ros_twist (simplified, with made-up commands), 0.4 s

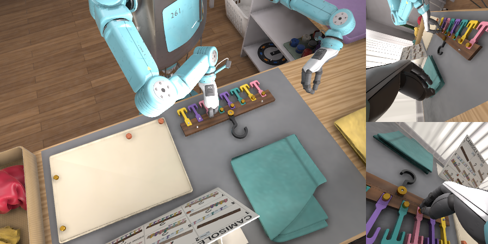R 376 -139 38, 1 0 -100, 69 -72 0, 0, tips 15 43 123, 23 50 125, 7 49 124. L 634 97 147, 44 -26 -86, 34 93 -10, 10, tips 15 -34 124, 21 -59 125, 4 -59 125. Base. Camera 651 -587 880, -34 35 -87, 77 63 -5

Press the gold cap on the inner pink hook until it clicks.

right_twist: {linear: {x: 0.001, y: 0.001, z: -0.022}, angular: {x: 0.00, y: 0.00, z: 0.00}}
right_gripper: {position: 0.000}
right_thumb: {thumb_x: -0.003, thumb_y: -0.029, thumb_z: 0.014}
right_index: {index_x: 0.005, index_y: 0.008, index_z: 0.006}
right_middle: {middle_x: 0.000, middle_y: 0.015, middle_z: 0.009}
left_twist: {linear: {x: 0.000, y: 0.000, z: 0.000}, angular: {x: 0.00, y: 0.00, z: 0.00}}
left_gripper: {position: 0.010}
left_thumb: {thumb_x: 0.000, thumb_y: 0.000, thumb_z: 0.000}
left_index: {index_x: 0.000, index_y: 0.000, index_z: 0.000}
left_middle: {middle_x: 0.000, middle_y: 0.000, middle_z: 0.000}
cmd_vel: {linear: {x: 0.000, y: 0.000}, angular: {z: 0.000}}
